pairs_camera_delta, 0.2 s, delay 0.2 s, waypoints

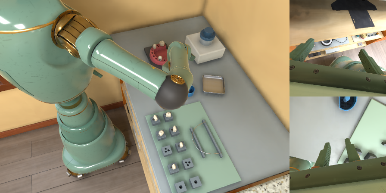R 130 -47 990, 1 56 83, 78 51 -35, 35. L -248 -166 1296, 74 52 43, -16 75 -64, 110. Base. Camera 1787, -1 -56 -83

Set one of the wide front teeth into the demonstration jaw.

R: position x=-1 y=+35 z=-24 rotation rx=+0.0 ry=+5.0 rz=+7.5 | L: position x=+0 y=+0 z=+0 rotation rx=-0.2 ry=+0.2 rz=+0.2 | base forward=+0 left=+0 turn_left=+0.0
